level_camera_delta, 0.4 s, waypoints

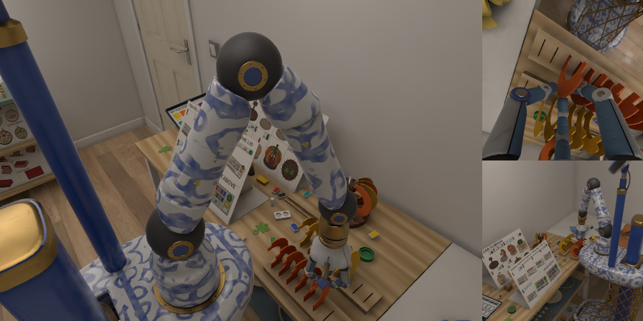R 163 709 449, 2 100 1, -60 0 80, 19, tips 0 -18 147, 15 8 147, -16 9 146. Base. Camera 821, -4 60 80, 100 6 0

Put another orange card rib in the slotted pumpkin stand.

R500501500500500500493t500505500i496498500m504498500 B500500500
